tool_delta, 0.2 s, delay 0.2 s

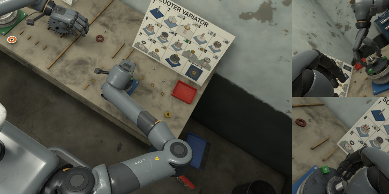R 63 994 516, 0 100 0, 36 0 93, 56, tips 16 10 124, 27 83 125, 6 83 124, -13 40 67. L -136 921 668, 52 84 -13, -82 54 21, 31, tips 17 -23 123, 26 -70 124, 6 -71 125, -15 -71 121. Base. Camera 1106, 16 91 38, 99 -17 0

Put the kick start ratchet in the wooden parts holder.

R500500501500500500491t500505500i500495500m500495500r500500500 L500500500500500500499t500500500i500501500m500500500r500500500 B500500500
